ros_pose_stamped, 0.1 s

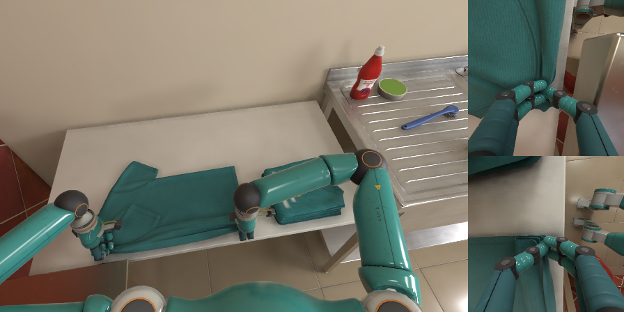R 367 26 23, 8 1 -100, -98 -17 -8, 0, tips 0 -5 143, 12 5 144, -12 7 145. L 296 440 23, -13 -2 -99, -98 -17 13, 0, tips 0 6 144, 12 -7 145, -12 -6 145. Base. Camera 35 57 842, 60 0 -80, 1 -100 0
right_pose: {position: {x: 0.3667, y: 0.0262, z: 0.0231}, orientation: {x: -0.765, y: 0.643, z: -0.025, w: 0.029}}
right_gripper: {position: 0.0000}
right_thumb: {thumb_x: 0.0000, thumb_y: -0.0051, thumb_z: 0.1427}
right_index: {index_x: 0.0115, index_y: 0.0046, index_z: 0.1442}
right_middle: {middle_x: -0.0115, middle_y: 0.0074, middle_z: 0.1451}
left_pose: {position: {x: 0.2960, y: 0.4404, z: 0.0229}, orientation: {x: 0.764, y: -0.641, z: -0.044, w: 0.050}}
left_gripper: {position: 0.0000}
left_thumb: {thumb_x: 0.0000, thumb_y: 0.0064, thumb_z: 0.1437}
left_index: {index_x: 0.0115, index_y: -0.0072, index_z: 0.1449}
left_middle: {middle_x: -0.0115, middle_y: -0.0060, middle_z: 0.1450}
base: {forward: 0.0000, left: 0.0000, turn_left: 0.000}

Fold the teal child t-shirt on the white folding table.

right_pose: {position: {x: 0.3627, y: 0.0255, z: 0.0232}, orientation: {x: -0.765, y: 0.643, z: -0.023, w: 0.032}}
right_thumb: {thumb_x: 0.0000, thumb_y: 0.0009, thumb_z: 0.1388}
right_index: {index_x: 0.0115, index_y: 0.0006, index_z: 0.1422}
right_middle: {middle_x: -0.0115, middle_y: 0.0004, middle_z: 0.1420}
left_pose: {position: {x: 0.2967, y: 0.4402, z: 0.0240}, orientation: {x: 0.760, y: -0.638, z: -0.079, w: 0.093}}
left_thumb: {thumb_x: 0.0000, thumb_y: -0.0016, thumb_z: 0.1387}
left_index: {index_x: 0.0115, index_y: -0.0002, index_z: 0.1419}
left_middle: {middle_x: -0.0115, middle_y: 0.0000, middle_z: 0.1420}
